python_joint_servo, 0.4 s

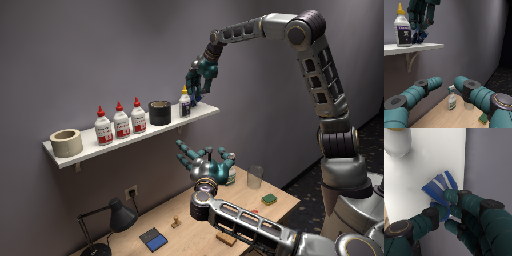R joints -17 18 -114 90 23 48 -7, 141 -973 1674, 0 -50 -87, -1 -87 50, 0, tips 0 -16 232, 37 2 233, 0 13 237, -37 4 233. L joints -9 109 84 59 -20 71 4, 373 -585 1522, -80 -60 3, -60 80 1, 23, tips 0 27 232, 37 -164 207, 0 -24 234, -37 -164 207. Torso joints 462. Camera 1111 103 2103, -60 -68 -42, -75 66 -1
right.servo_j([-0.301, 0.312, -1.991, 1.569, 0.396, 0.832, -0.131])
right.gripper.move(0.000)
right.move_thumb(0.000, -0.016, 0.232)
right.move_index(0.037, 0.002, 0.233)
right.move_middle(0.000, 0.013, 0.237)
right.move_ring(-0.037, 0.004, 0.233)
left.servo_j([-0.158, 1.902, 1.471, 1.036, -0.345, 1.246, 0.077])
left.gripper.move(0.023)
left.move_thumb(0.000, 0.027, 0.232)
left.move_index(0.037, -0.164, 0.207)
left.move_middle(0.000, -0.024, 0.234)
left.move_ring(-0.037, -0.164, 0.207)
torso.move(0.462)

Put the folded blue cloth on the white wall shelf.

right.servo_j([-0.317, 0.319, -1.992, 1.641, 0.394, 0.851, -0.135])
right.move_thumb(0.000, -0.008, 0.229)
right.move_index(0.037, 0.003, 0.234)
right.move_middle(0.000, 0.004, 0.233)
right.move_ring(-0.037, 0.004, 0.234)
left.servo_j([-0.160, 1.903, 1.471, 1.034, -0.345, 1.246, 0.077])
left.move_middle(0.000, -0.025, 0.234)
left.move_ring(-0.037, -0.165, 0.207)
